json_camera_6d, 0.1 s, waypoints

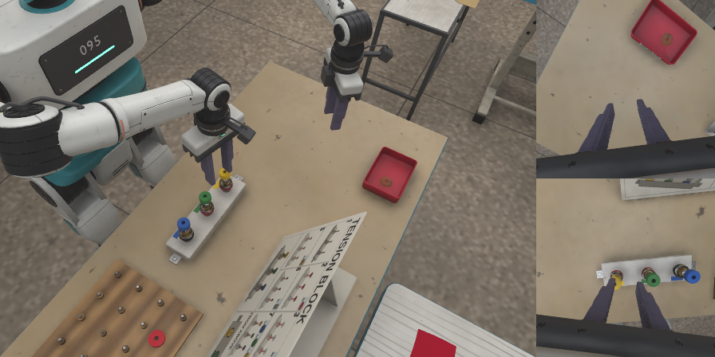R -113 -14 974, -3 56 83, -70 58 -42, 40. L 161 -153 1062, -3 56 83, 21 81 -54, 44. Base. Camera 915, 3 -56 -83
{"right": {"position": [-0.113, -0.014, 0.974], "rotation": [0.710, 0.595, -0.377, -0.704, 0.576, -0.416], "gripper": 0.040}, "left": {"position": [0.161, -0.153, 1.062], "rotation": [0.978, -0.153, 0.143, 0.207, 0.813, -0.545], "gripper": 0.044}, "base": [0.000, 0.000, 0.000]}

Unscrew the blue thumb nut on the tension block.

{"right": {"position": [-0.116, -0.007, 0.971], "rotation": [0.646, 0.643, -0.411, -0.763, 0.521, -0.383], "gripper": 0.040}, "left": {"position": [0.161, -0.153, 1.062], "rotation": [0.978, -0.154, 0.143, 0.207, 0.813, -0.545], "gripper": 0.044}, "base": [-0.001, 0.000, 0.000]}
